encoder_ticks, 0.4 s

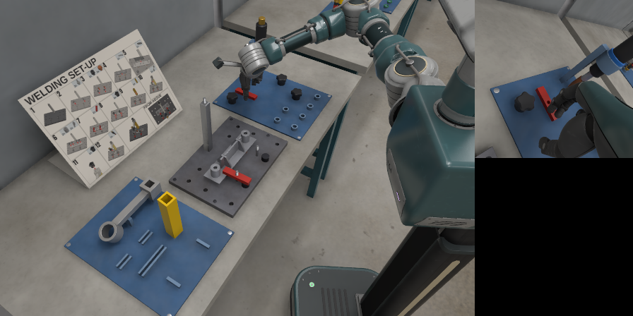R joints 67 85 -84 107 49 -88 116, 420 -507 75, 1 1 -100, 5 -100 -1, 38, tips 15 20 124, 23 73 126, 7 73 126, -10 40 66, -21 39 59. Torso joints 686. Base. Camera 399 471 860, 3 -65 -76, -100 -6 1
2806,3014,1093,3264,2601,1042,3365,38,15,20,124,23,73,126,7,73,126,-10,40,66,-21,39,59,686,0,0,2048

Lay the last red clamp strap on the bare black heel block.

2829,2929,1048,3026,2689,984,3513,38,15,20,124,23,73,126,7,73,125,-10,40,66,-21,39,59,688,0,0,2048
